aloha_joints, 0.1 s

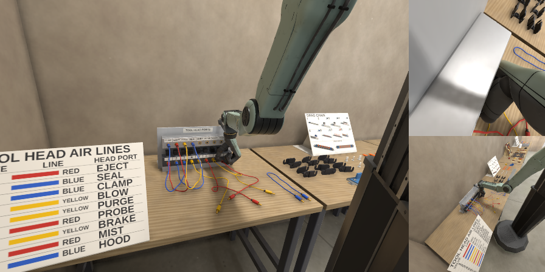R joints 56 21 61 -7 -78 87, 396 -454 42, 44 26 -86, -66 -55 -50, 1, tips 23 41 128, 25 68 130, 8 54 75, -13 52 68. Torso joints 831. Base. Camera 103 386 491, 41 -85 -32, -89 -45 6
[0.984, 0.370, 1.073, -0.115, -1.367, 1.526, 0.01, 0.023, 0.041, 0.128, 0.025, 0.068, 0.130, 0.008, 0.054, 0.075, -0.013, 0.052, 0.068, 0.831, 0.000, 0.000, 0.000]

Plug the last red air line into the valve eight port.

[0.984, 0.374, 1.067, -0.115, -1.364, 1.527, 0.00, 0.024, 0.046, 0.126, 0.026, 0.062, 0.127, 0.008, 0.054, 0.075, -0.013, 0.052, 0.068, 0.831, 0.000, 0.000, 0.000]
